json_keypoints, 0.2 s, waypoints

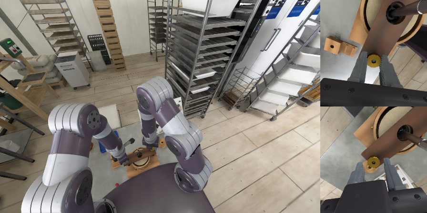R 298 -92 241, 0 -1 -100, 54 84 -1, 43. L 303 90 213, 0 0 -100, -97 -24 1, 28. Base. Camera 16 -31 941, 63 -27 -73, -39 -92 0
{"right": {"points": [298.5, -91.5, 360.7, 281.5, -118.9, 240.9, 315.4, -65.6, 240.6]}, "left": {"points": [303.6, 90.4, 333.5, 279.5, 84.3, 213.6, 326.4, 95.8, 213.3]}, "base": [0.0, 0.0, 0.000]}

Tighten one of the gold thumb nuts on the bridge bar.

{"right": {"points": [299.0, -92.0, 356.3, 282.1, -119.5, 236.5, 316.0, -66.2, 236.2]}, "left": {"points": [303.6, 90.7, 333.7, 284.6, 85.9, 213.8, 321.8, 95.0, 213.6]}}
